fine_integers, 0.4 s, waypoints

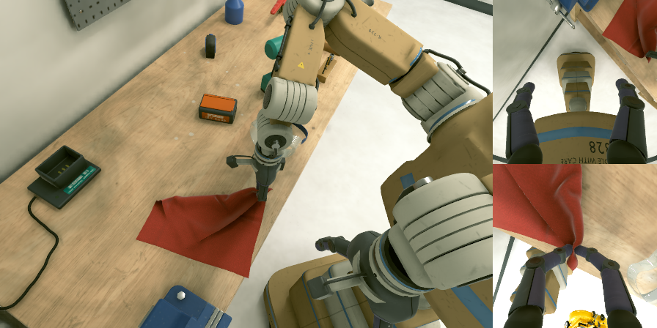R 348 -297 53, 0 0 -100, -26 -97 0, 0, tips 0 -10 145, 0 6 144. L 347 5 277, 0 0 -100, 0 -100 0, 126, tips 0 75 146, 0 -74 147. Camera 536 38 709, -22 -52 -82, -96 27 9
34772,-29680,5259,-31114,4140,20,0,0,-985,14499,0,648,14438,34691,450,27687,-31406,6,22,12610,0,7457,14601,0,-7409,14653

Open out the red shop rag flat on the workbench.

33220,-31174,2885,-31337,1748,55,5,0,-381,14251,0,-137,14115,34678,450,27689,-31414,6,5,12610,0,7457,14601,0,-7409,14653
